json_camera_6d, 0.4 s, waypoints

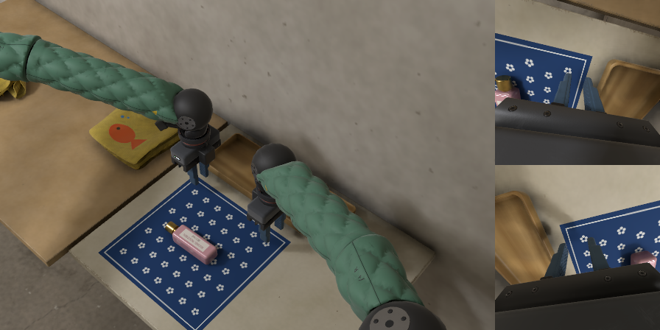R 53 140 1364, 1 66 75, -67 56 -49, 36. L -112 24 1471, 2 67 74, 67 -56 49, 22. Camera 1156, -1 -66 -75
{"right": {"position": [0.053, 0.140, 1.364], "rotation": [0.741, 0.497, -0.452, -0.672, 0.558, -0.488], "gripper": 0.036}, "left": {"position": [-0.112, 0.024, 1.471], "rotation": [-0.746, -0.487, 0.455, 0.666, -0.562, 0.491], "gripper": 0.022}}

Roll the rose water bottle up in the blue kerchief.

{"right": {"position": [0.058, 0.156, 1.395], "rotation": [0.747, 0.491, -0.449, -0.665, 0.560, -0.494], "gripper": 0.022}, "left": {"position": [-0.111, 0.044, 1.499], "rotation": [-0.746, -0.487, 0.455, 0.666, -0.562, 0.491], "gripper": 0.022}}
